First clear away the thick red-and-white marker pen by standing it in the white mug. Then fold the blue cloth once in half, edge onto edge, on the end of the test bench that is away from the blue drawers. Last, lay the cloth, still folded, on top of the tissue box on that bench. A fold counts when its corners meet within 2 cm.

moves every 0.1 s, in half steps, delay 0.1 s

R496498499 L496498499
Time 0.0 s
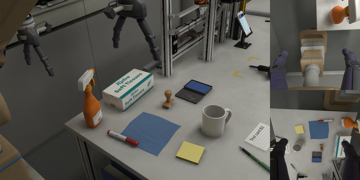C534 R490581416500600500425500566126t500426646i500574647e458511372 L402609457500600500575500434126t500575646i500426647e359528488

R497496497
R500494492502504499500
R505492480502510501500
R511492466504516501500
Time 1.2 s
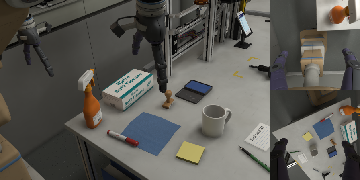C534 R498582386490597522465476591126t500426646i500574647e456514347 L402610457500600500575500434126t500575646i500426647e359528488

R478556429526542532500e498558420
R468568445529538537500e500570425
R459578464530534541500e503580437 L496498501
R450586485530530546500e508590448
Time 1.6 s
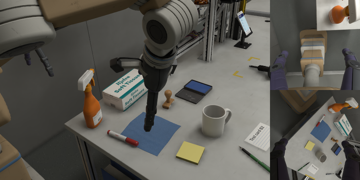C534 R494594374476586546501453588126t500426646i500574647e455526328 L402610457500600500575500434126t500575646i500426647e359528488

R448590506526526549500e514596463
R451594524520522548500e521600479
R454596542511520547500e525600499
R459594555502518543500e527594513
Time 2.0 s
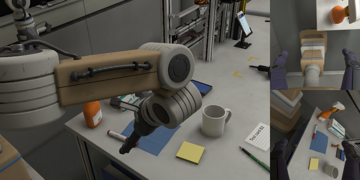C534 R485613376460565565534445576126t500426646i500574647e457546319 L402610457500600500575500434126t500575646i500426647e359528488

R463590569494514539500e533586528
R467582576486510533500e537576542
R472572578480506526500e538562554
R477562581477502521500e542544567
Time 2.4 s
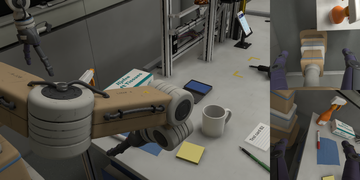C534 R478631391449556565554462575126t500426646i500574647e464563324 L402609457500600500575500434126t500575646i500426647e359528488

R484546575475498513500e540526574
R488536568471498506500e535508571
R495528562469498500500e531496572
R505518555469498494500e529488573
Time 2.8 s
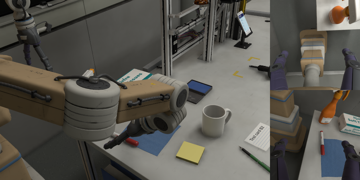C534 R475642406443563553556482581126t500426646i500574647e471570338 L402610457500600500575500434126t500575646i500426647e359528488

R513510544471500492500e522480569
R518502534474500489500e517474562
R524496526477502484500e515468554
R526494520479502483500e509470547
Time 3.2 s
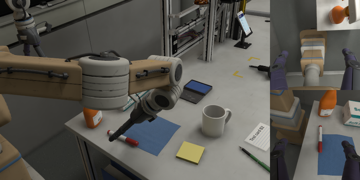C534 R478644414447575539555495584126t500426646i500574647e476566352 L402610457500600500575500434126t500575646i500426647e359528488

R525490516481504485500e505470540
R524492510484504486500e507476533
R521486509488502489500e506478529
R514490504492502492500e503484524
